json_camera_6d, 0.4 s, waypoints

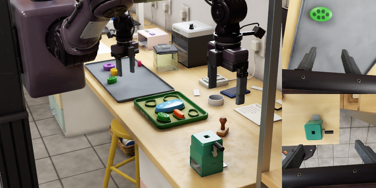R 216 -7 1139, 4 92 39, 42 34 -84, 110. L -62 -94 1865, 4 92 39, 78 -27 57, 54. Base. Camera 713, -4 -92 -39
{"right": {"position": [0.216, -0.007, 1.139], "rotation": [0.906, -0.198, 0.374, 0.422, 0.343, -0.839], "gripper": 0.110}, "left": {"position": [-0.062, -0.094, 1.865], "rotation": [-0.626, -0.281, 0.727, 0.779, -0.270, 0.566], "gripper": 0.054}, "base": [0.000, 0.000, 0.000]}

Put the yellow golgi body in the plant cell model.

{"right": {"position": [0.215, -0.008, 1.140], "rotation": [0.906, -0.199, 0.374, 0.422, 0.341, -0.840], "gripper": 0.110}, "left": {"position": [-0.114, -0.136, 1.992], "rotation": [-0.594, -0.294, 0.748, 0.803, -0.258, 0.536], "gripper": 0.054}, "base": [0.000, 0.000, 0.000]}
